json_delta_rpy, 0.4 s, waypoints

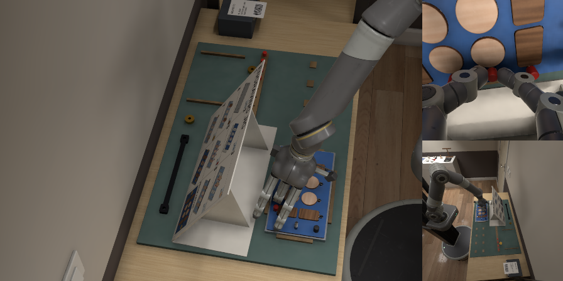R 430 308 53, 20 4 -98, -3 100 3, 8, tips 0 -17 176, 30 100 175, 0 15 179, -30 94 176. Base. Camera 86 1221 1487, 32 -53 -78, -88 -47 -4

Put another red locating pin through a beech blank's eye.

{"arm": {"position": {"x": 0.0, "y": -0.1, "z": -0.2}, "grip": 0.12, "thumb": {"thumb_x": 0.0, "thumb_y": -5.1, "thumb_z": 0.1}, "index": {"index_x": 0.0, "index_y": 0.9, "index_z": -0.4}, "middle": {"middle_x": 0.0, "middle_y": 5.4, "middle_z": -0.6}, "ring": {"ring_x": 0.0, "ring_y": 1.0, "ring_z": 0.0}}, "base": {"forward": -0.1, "left": 0.0, "turn_left": 0.0}}
